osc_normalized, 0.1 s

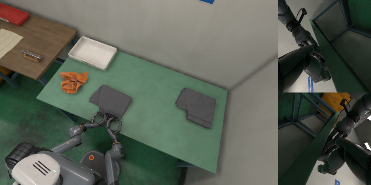R 460 -40 38, 100 3 -3, -3 100 0, 47, tips 17 15 123, 26 78 124, 6 80 124, -15 78 121. L 457 92 30, 100 3 -4, -3 100 1, 47, tips 17 -16 123, 26 -78 125, 6 -80 124, -15 -78 121. Base. Camera 222 -240 1162, 43 12 -90, 41 -91 8

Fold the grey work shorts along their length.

[-0.028, -0.010, 0.002, 0.000, 0.000, 0.000, 0.02, 0.000, 0.000, 0.000, 0.000, 0.000, 0.000, 0.000, 0.000, 0.000, 0.000, 0.000, 0.000, -0.026, 0.006, 0.003, 0.000, 0.000, 0.000, 0.03, 0.000, 0.000, 0.000, 0.000, 0.000, 0.000, 0.000, 0.000, 0.000, 0.000, 0.000, 0.000, 0.000, 0.000, 0.000]
